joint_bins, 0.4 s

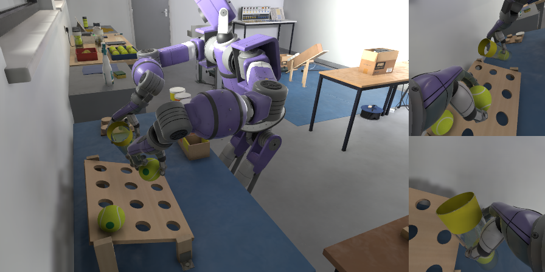R joints 107 -4 -91 80 47 -90 108, 539 148 189, 5 15 -99, 94 -35 0, 67, tips 15 6 125, 24 88 126, 6 88 126, -10 43 56. L joints 99 71 -72 67 121 -76 -53, 511 416 223, -10 -15 -98, -68 73 -4, 58, tips 15 -10 124, 24 -83 125, 6 -83 125, -10 -42 56. Torso joints 455. Base. Camera 634 1078 668, -35 -81 -46, -92 40 0

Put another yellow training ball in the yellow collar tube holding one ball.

128 128 128 128 128 128 128 140 127 129 128 128 128 128 128 128 128 128 128 128 150 111 120 149 117 149 227 115 128 126 128 128 129 128 128 129 128 128 127 127 128 128 128 128
